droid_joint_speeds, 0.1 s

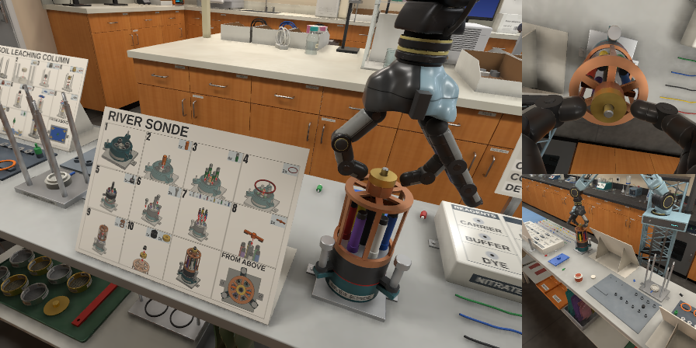R joints 39 39 -25 100 21 46 21, 424 -573 241, -1 0 -100, -8 -100 0, 48, tips 0 -37 158, 30 118 163, 0 34 160, -30 117 163. Torso joints 606. Base. Camera 3 -413 480, 86 6 -51, 11 -99 6

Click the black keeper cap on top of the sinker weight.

[-0.02, -0.06, -0.02, 0.01, -0.03, 0.05, 0.02, 0.69, 0.000, 0.000, 0.000, 0.000, 0.017, -0.022, 0.000, 0.000, 0.000, 0.000, 0.000, 0.000, 0.000, 0.000, 0.000, 0.00]
